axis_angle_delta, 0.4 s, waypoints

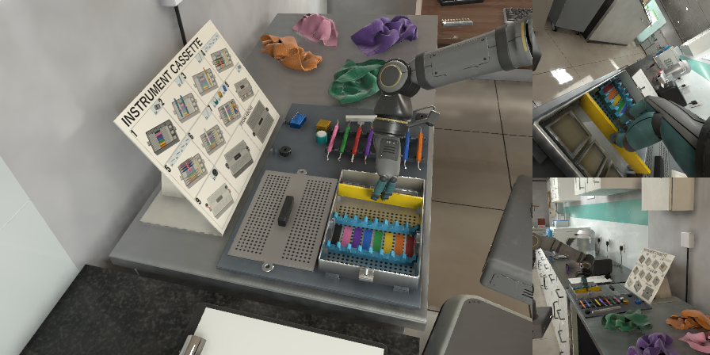R 384 205 51, 12 4 -99, -34 94 0, 0, tips 12 31 104, 18 43 105, 2 43 105. Base. Camera 189 779 642, 48 -57 -67, -82 -56 -11

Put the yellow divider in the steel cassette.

position: 0.0 -0.1 -0.5; rotation: 0.44 -0.90 0.00 2.1; gripper: 0.1; thumb: 0.1 1.8 -0.7; index: -0.1 -1.0 -0.5; middle: 0.2 -0.9 -0.5
base: 0.0 0.0 0.0
